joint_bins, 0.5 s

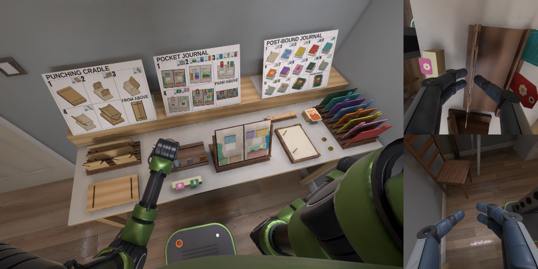R joints 66 -5 114 128 80 5, 59 -604 998, -71 -1 -71, 3 100 -4, 21, tips 0 -20 145, 12 18 147, -12 18 146. L joints -26 -2 106 -15 -72 -149, 464 50 895, -8 -5 -99, 99 6 -9, 12, tips 0 14 145, 12 -15 146, -12 -14 146. Torso joints 712. Base. Camera 100 -14 1704, 52 -9 -85, -18 -98 0

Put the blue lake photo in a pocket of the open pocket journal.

128 128 128 128 128 128 43 128 128 128 128 128 128 128 128 128 128 128 127 128 129 128 11 128 125 127 128 131 128 128 131 129 128 128 128 128
